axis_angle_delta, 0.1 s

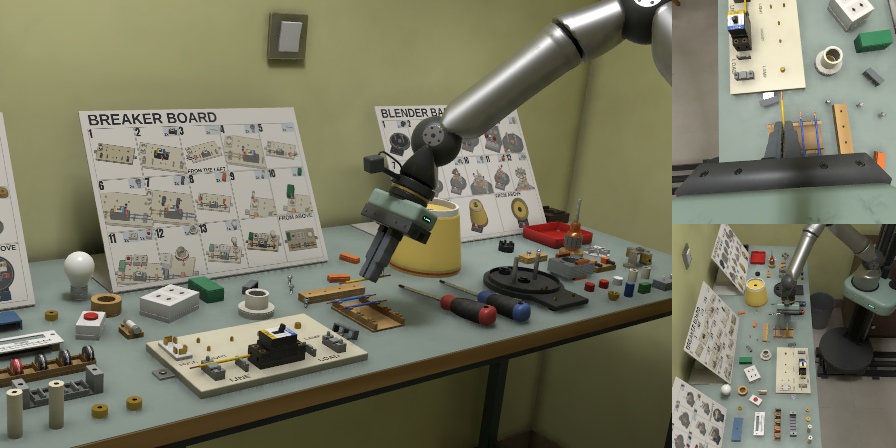R 604 -124 83, 36 30 -89, 65 -76 0, 2. Camera 601 1122 500, 5 -96 -27, -99 -7 9

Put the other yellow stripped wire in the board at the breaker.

position: 2.2 3.2 0.4; rotation: 0.84 0.49 0.22 0.1; gripper: 0.0
